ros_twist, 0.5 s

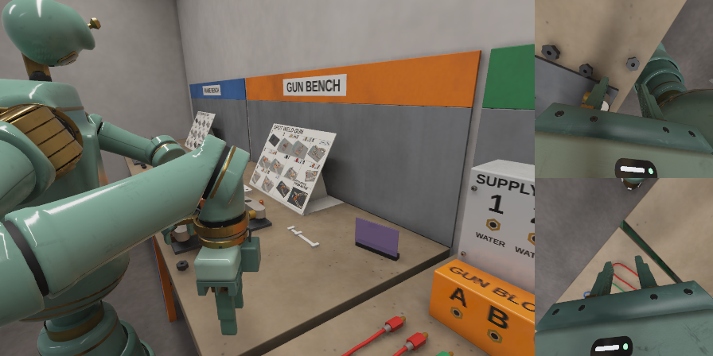R 271 -450 981, 0 0 -100, 56 83 0, 39. L 273 -74 936, 0 0 -100, -97 -23 0, 52. Base. Camera 167 -782 1287, 44 84 -30, 88 -48 -6

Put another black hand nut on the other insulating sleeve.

right_twist: {linear: {x: 0.000, y: -0.001, z: 0.000}, angular: {x: 0.00, y: 0.00, z: 0.00}}
right_gripper: {position: 0.039}
left_twist: {linear: {x: -0.014, y: -0.040, z: -0.076}, angular: {x: 0.01, y: 0.01, z: -0.16}}
left_gripper: {position: 0.052}
cmd_vel: {linear: {x: 0.000, y: 0.000}, angular: {z: 0.000}}
